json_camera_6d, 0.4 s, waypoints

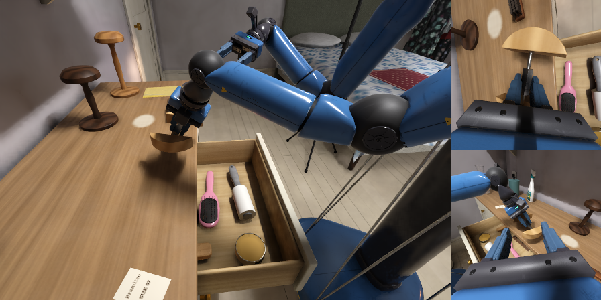R 9 -273 634, -61 66 -44, -79 -55 27, 62. L -134 -64 598, -44 45 78, 85 50 19, 21. Camera 560, 1 -79 -61
{"right": {"position": [0.009, -0.273, 0.634], "rotation": [0.056, -0.511, -0.858, -0.793, -0.545, 0.273], "gripper": 0.062}, "left": {"position": [-0.134, -0.064, 0.598], "rotation": [0.303, -0.745, 0.595, 0.848, 0.496, 0.189], "gripper": 0.021}}

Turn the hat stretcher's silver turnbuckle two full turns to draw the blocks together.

{"right": {"position": [0.012, -0.169, 0.561], "rotation": [-0.027, -0.648, -0.761, -0.756, -0.486, 0.440], "gripper": 0.062}, "left": {"position": [-0.132, -0.021, 0.516], "rotation": [0.531, -0.689, 0.493, 0.591, 0.718, 0.367], "gripper": 0.010}}
